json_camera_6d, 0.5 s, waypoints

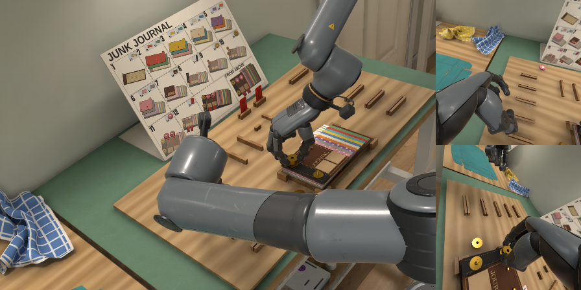R 161 26 1092, 14 78 61, -99 13 7, 16, tips 17 29 123, 25 60 125, 6 63 124, -13 41 58. L -16 97 930, 53 27 80, 84 -30 -45, 18, tips 17 -22 107, 26 -70 109, 6 -44 75, -13 -40 67. Base. Camera 1581, -14 -78 -61
{"right": {"position": [0.161, 0.026, 1.092], "rotation": [0.026, 0.612, -0.791, -0.990, 0.128, 0.067], "gripper": 0.016, "thumb": [0.017, 0.029, 0.123], "index": [0.025, 0.060, 0.125], "middle": [0.006, 0.063, 0.124], "ring": [-0.013, 0.041, 0.058]}, "left": {"position": [-0.016, 0.097, 0.930], "rotation": [-0.120, -0.913, 0.389, 0.841, -0.302, -0.450], "gripper": 0.018, "thumb": [0.017, -0.022, 0.107], "index": [0.026, -0.070, 0.109], "middle": [0.006, -0.044, 0.075], "ring": [-0.013, -0.040, 0.067]}, "base": [0.000, 0.000, 0.000]}

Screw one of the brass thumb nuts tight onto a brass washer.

{"right": {"position": [0.161, 0.026, 1.093], "rotation": [-0.440, 0.601, -0.667, -0.886, -0.171, 0.431], "gripper": 0.001, "thumb": [0.018, 0.047, 0.117], "index": [0.024, 0.049, 0.121], "middle": [0.006, 0.054, 0.121], "ring": [-0.013, 0.042, 0.057]}, "left": {"position": [-0.016, 0.097, 0.930], "rotation": [-0.120, -0.913, 0.390, 0.841, -0.302, -0.449], "gripper": 0.019, "thumb": [0.018, -0.022, 0.107], "index": [0.026, -0.070, 0.109], "middle": [0.006, -0.044, 0.074], "ring": [-0.013, -0.040, 0.067]}, "base": [0.000, 0.000, 0.000]}
